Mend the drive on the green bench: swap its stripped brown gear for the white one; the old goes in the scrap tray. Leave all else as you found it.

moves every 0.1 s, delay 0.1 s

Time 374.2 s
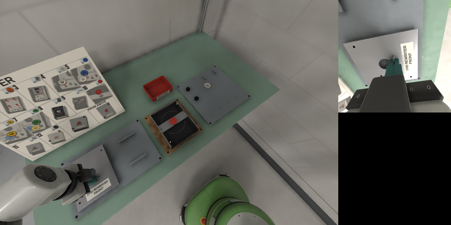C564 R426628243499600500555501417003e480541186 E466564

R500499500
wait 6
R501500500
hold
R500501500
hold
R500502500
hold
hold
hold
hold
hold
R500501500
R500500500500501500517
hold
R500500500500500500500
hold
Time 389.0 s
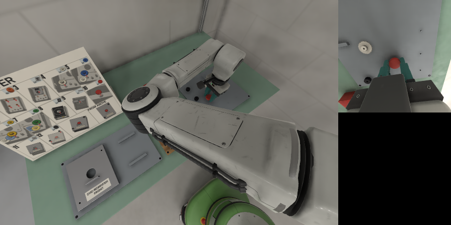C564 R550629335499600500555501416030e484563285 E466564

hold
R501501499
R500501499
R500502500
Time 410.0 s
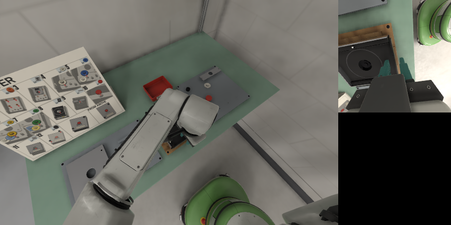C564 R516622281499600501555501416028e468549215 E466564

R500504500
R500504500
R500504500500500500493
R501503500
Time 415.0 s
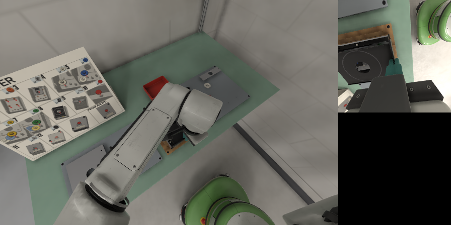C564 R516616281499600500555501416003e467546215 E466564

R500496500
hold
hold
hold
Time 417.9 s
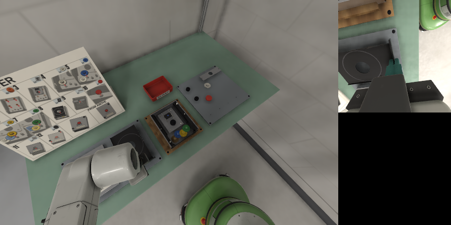C564 R471626254499600500555501416003e483533180 E466564

R500500500
R500501500
R500502500
R501501500
R501501500
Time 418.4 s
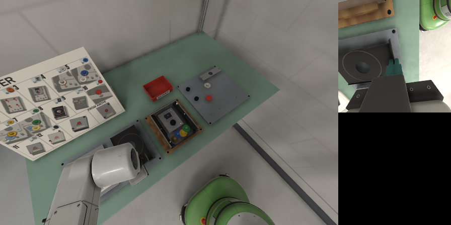C564 R471626254499600500555501416003e483534180 E466564

R500501500
R500502500
R500502500
R500502500
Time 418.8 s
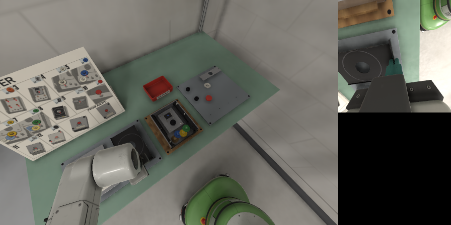C564 R471627254499600500555501416003e483534180 E466564

hold
R500501500
R500502500
R500502500
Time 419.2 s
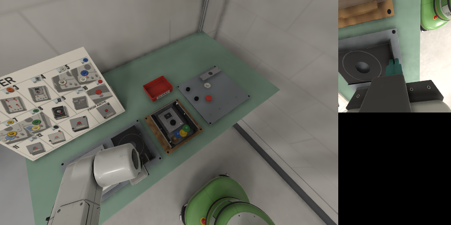C564 R471628254499600500555501416003e483535180 E466564

R500501500
R500501500
R500501500
R500501500
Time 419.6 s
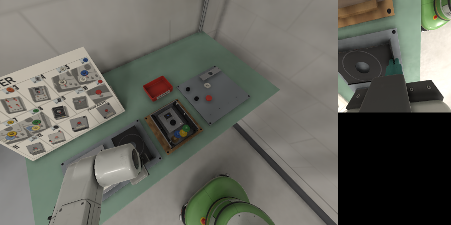C564 R471628254499600500555501416003e483535180 E466564

R500501500
R500501500
R500500500
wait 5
R500500500500500500517
hold
R500499500
hold
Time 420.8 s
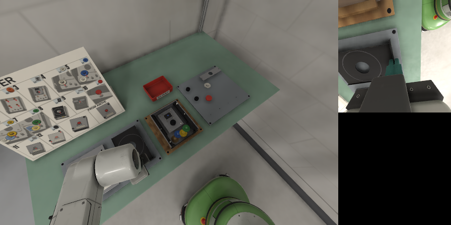C564 R470629254499600501555501416003e483536180 E466564

hold
hold
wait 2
R500495500
R500490499
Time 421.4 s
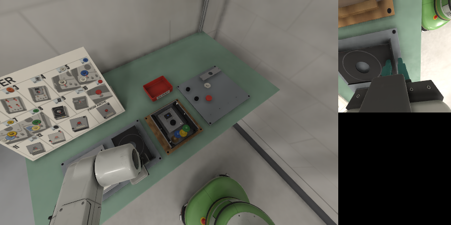C564 R470629254499600501555501416020e483536180 E466564

R501484499
R501479501500500500506
R504473505
R509472509
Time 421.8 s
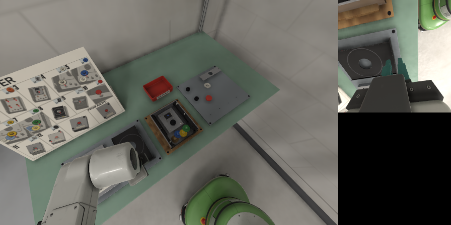C564 R471623254499600501555501416020e483532179 E466564

R520481517
R529491525
R535497530
R536498531
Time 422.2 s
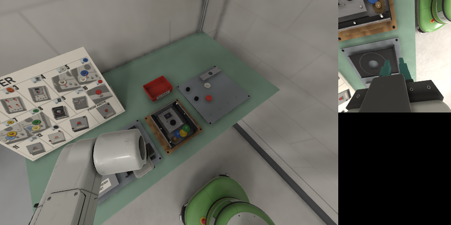C564 R478614261499600501555501416026e480529183 E466564

R537499531
R537499531e480514539
R538499531e481515543
R537499531e483517546
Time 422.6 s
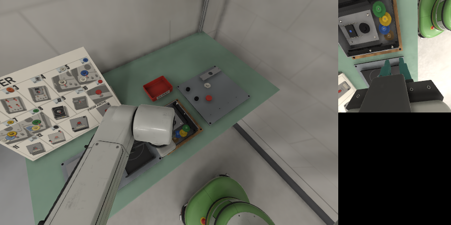C564 R493614273499600500555501416026e472535197 E466564

R535499529
R532499527
R528499524
R525499521
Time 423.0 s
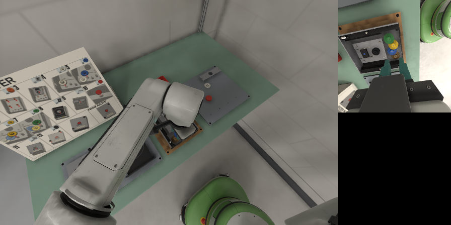C564 R508614286499600500555501416026e466542216 E466564

R521500518
R516503515
R510508510
R504511504
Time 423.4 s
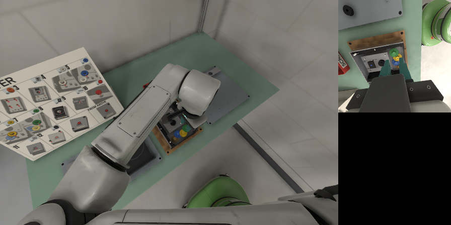C564 R517614293499600500555501416026e465547230 E466564

R501510501
R501507500
R501504500
hold
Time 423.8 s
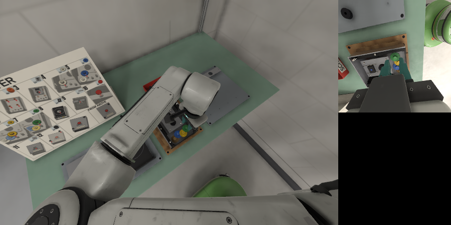C564 R518618295499600500555501416026e466550232 E466564

hold
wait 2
R500501500500500500497
R500503500
R500504499500500500507
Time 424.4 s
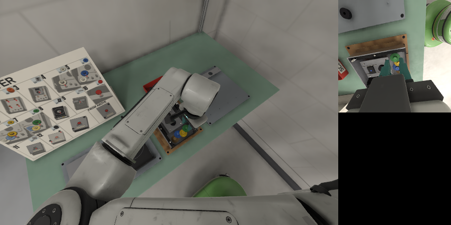C564 R518619294499600501555501416026e466550231 E466564

R500504499
R500505500
R500505500
R500505500
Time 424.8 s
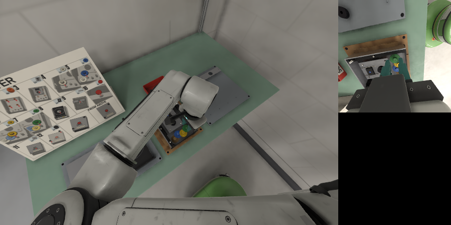C564 R518621294499600500555501416023e466551231 E466564

R500505499
R501505499
R501505500
R500505500
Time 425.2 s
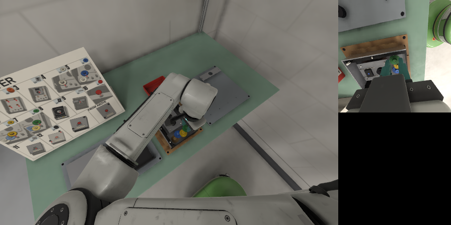C564 R518623294499600500555501416023e466552231 E466564

R500505500
R500504500
R501504500
R500504500
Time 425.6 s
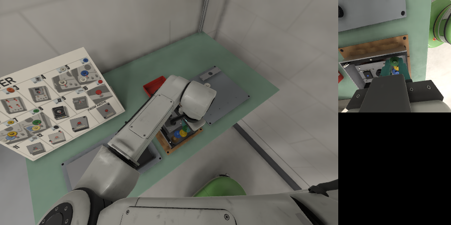C564 R518625294499600501555501416023e467554231 E466564

R500503500
R500502500
R500502499
hold
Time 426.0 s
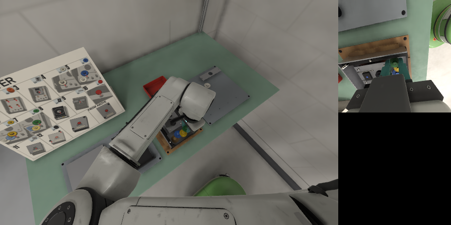C564 R518627294499600501555501416023e467554231 E466564

hold
R500500500
R500501500
hold
R500501500
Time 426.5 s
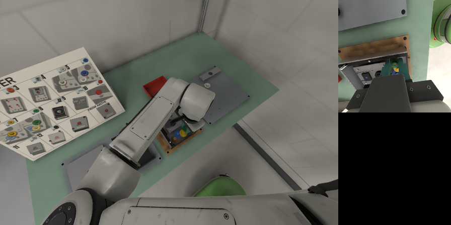C564 R518627294499600500555501416023e467554230 E466564

hold
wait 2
R500501500
R500501501500500500494
hold
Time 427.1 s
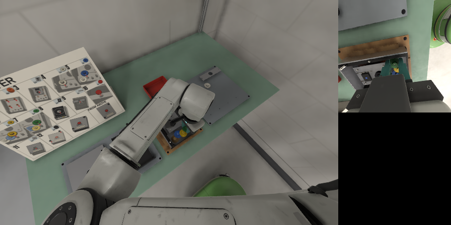C564 R518628294499600500555501416023e467555230 E466564

hold
hold
R501500500500500500494
hold
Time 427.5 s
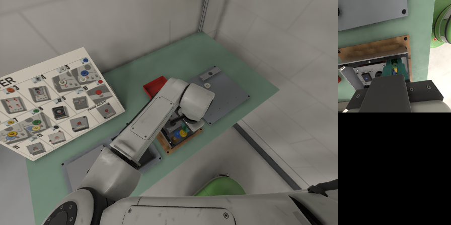C564 R518628294499600500555501416017e467555231 E466564

R500500500500500500496
hold
R500500500500500500496
R500500500500500500504
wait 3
R500499500
R500498500
R500497500
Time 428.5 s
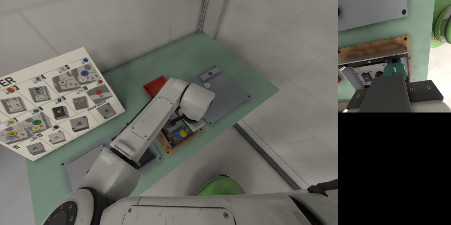C564 R518628294499600500555501416012e467555231 E466564

R500497500
R500497500
R501497500
R501497500
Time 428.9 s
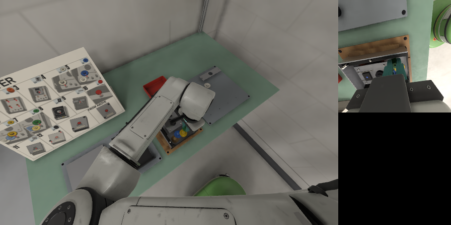C564 R518627294499600500555501416012e467554231 E466564

R501498500
R501498501
R500497501
R500497500
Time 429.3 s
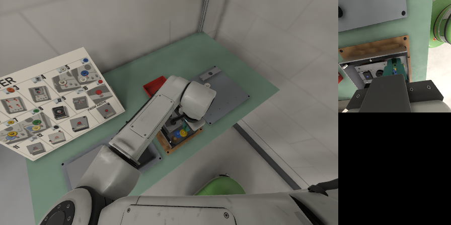C564 R518626294499600500555501416012e467554231 E466564

R500497499
R500496500
R500494500
R500494500
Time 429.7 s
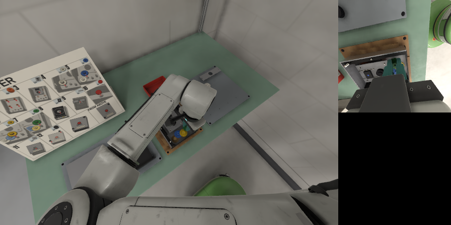C564 R518624294499600500555501416012e467553231 E466564

R500494500
R500494500
R501494499
R501495499
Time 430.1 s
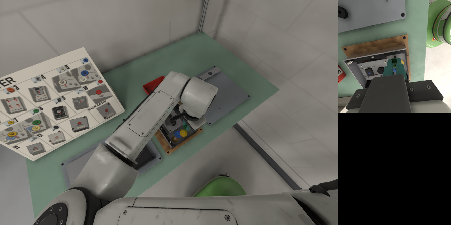C564 R518622294499600500555501416012e466552231 E466564

R500496500
hold
hold
hold
R502497502
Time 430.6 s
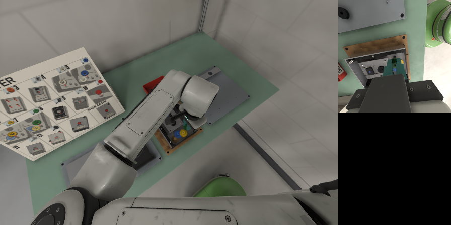C564 R518621294500600500555501416012e466551231 E466564

R506493504
R512491507
R517491511
R525495515
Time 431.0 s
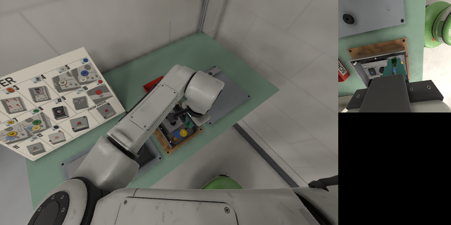C564 R522618296499600500555501416012e466552235 E466564

R532499518
R537502521
R540503523
R541502525
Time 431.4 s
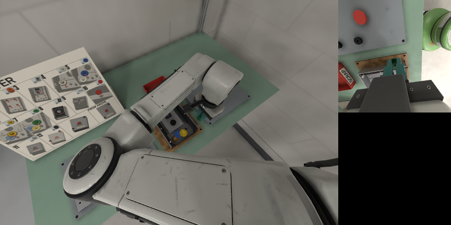C564 R535618304499600500555500416012e469557251 E466564

R540501525e521513552
R536501523
R531504520
R522511514
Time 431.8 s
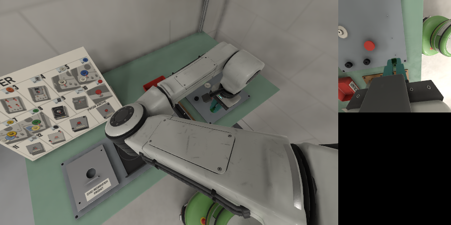C564 R551618314499600500555500416012e478563272 E466564

R514518509
R507520504
R503519501
R501515500
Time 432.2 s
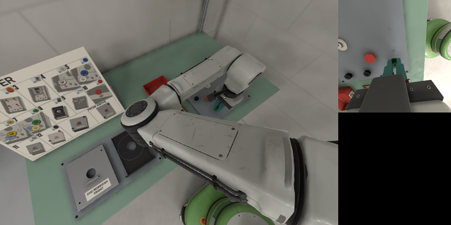C564 R556625317499600500555501416012e483567278 E466564

R500510500
R499505500
hold
hold
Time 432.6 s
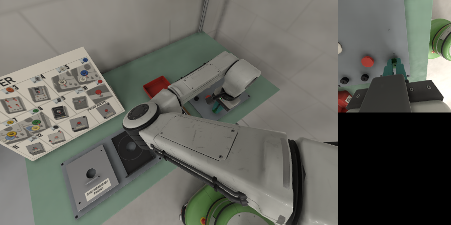C564 R556629317499600500555501416012e484569277 E466564

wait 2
R500500500
R500501500
R500502500
R501502500
hold
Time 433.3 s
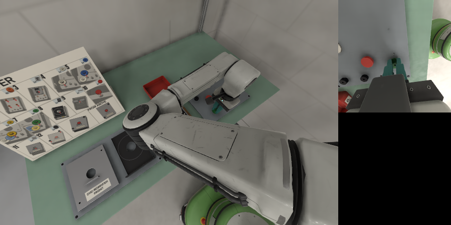C564 R556630317499600500555501416012e484570277 E466564

R500501500
R500501500
R500501499
R500501499
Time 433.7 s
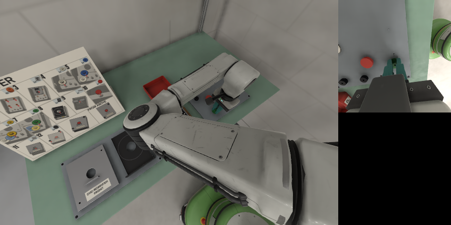C564 R556630317499600500555501416012e484570277 E466564

R500501500
hold
R501501500
R500502500
R500500500
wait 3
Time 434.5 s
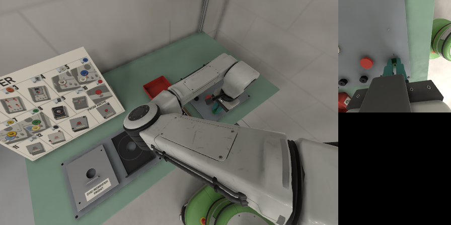C564 R556631317499600500555501416012e484570277 E466564

hold
hold
R500500500500500500515
R500500500500500500511
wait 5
R500499499
hold
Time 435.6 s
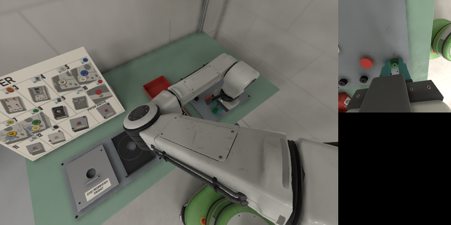C564 R556631317499600500555501416023e484570277 E466564

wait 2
R500496500
R501490500
R501484500
R500479499
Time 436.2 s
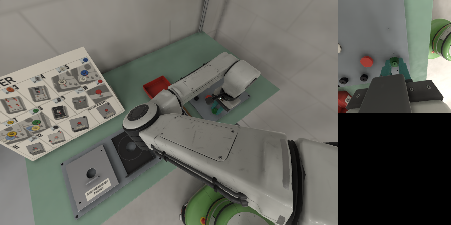C564 R556629317499600501555501416023e484569277 E466564

R496474497
R490472492
R478480485
R468490479
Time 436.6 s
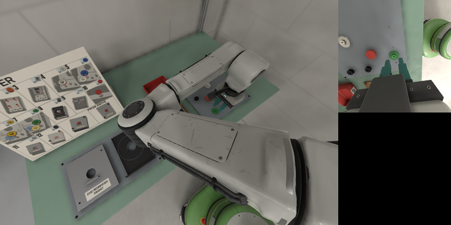C564 R554619316500600501555501416023e481566277 E466564

R464497475
R464499474
R463500474
R462501474
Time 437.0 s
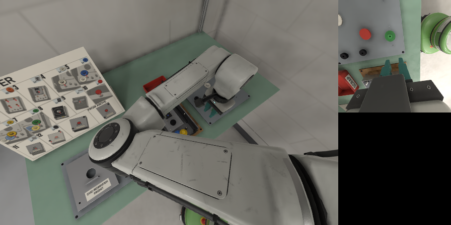C564 R540616306500600501555501416023e472561260 E466564

R464501475
R466500477
R469500479e493480457
R472501481
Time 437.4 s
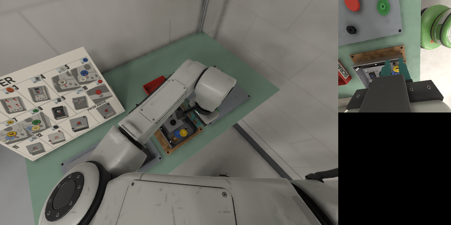C564 R525617296500600501555501416023e467554238 E466564

R478505484
R484511489
R492514494
R497513498
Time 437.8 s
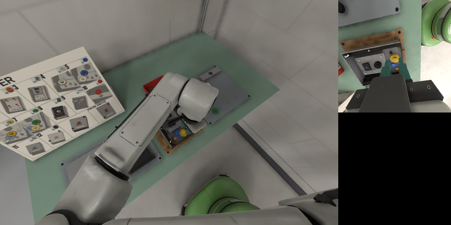C564 R516619290500600501555501416023e466549224 E466564

R500510500
R501507500
R501504500
hold
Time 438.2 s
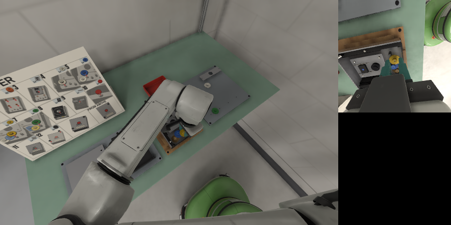C564 R515623289500600500555501416023e467551223 E466564

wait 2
R500500500
R500502500
R500503500
R500504500
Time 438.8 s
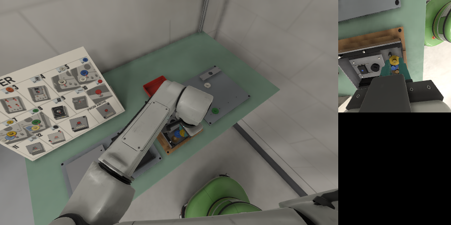C564 R515624289499600500555501416023e467551223 E466564

R500504501
R500503501
R500503500
R500503500
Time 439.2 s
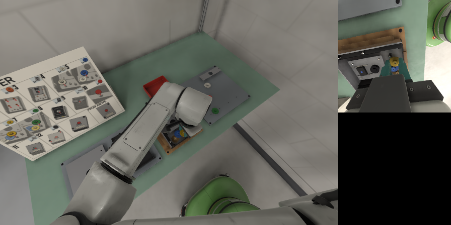C564 R515626289499600500555501416023e467552224 E466564

R501503500
R501502500
R500502500
hold
